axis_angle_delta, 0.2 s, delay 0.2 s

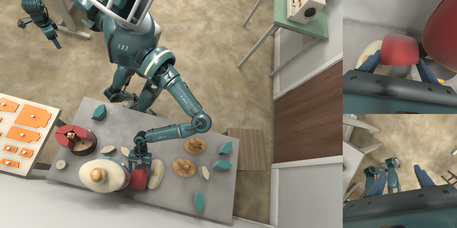R 281 -309 994, 0 0 -100, -16 -99 0, 68. L 426 479 815, 53 48 -70, 54 -83 -16, 86. Base. Camera 441 520 1835, -35 -14 -93, -68 72 15

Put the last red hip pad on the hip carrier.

right position: 0.0 0.0 0.0
left position: -2.8 1.4 5.1; rotation: -0.41 -0.88 0.26 0.1; gripper: 7.6
base: 0.0 0.0 0.0
